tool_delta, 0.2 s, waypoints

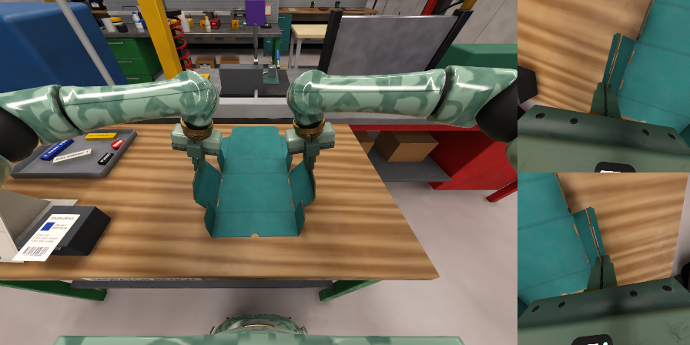R 146 361 350, 22 97 1, 97 -22 1, 2. L -171 361 344, -22 97 0, 97 22 2, 2. Base. Head 0 48. Camera 496, 0 75 66, 100 0 0

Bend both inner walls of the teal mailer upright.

R500478487498500500498 L500522487502500500498 B500500500
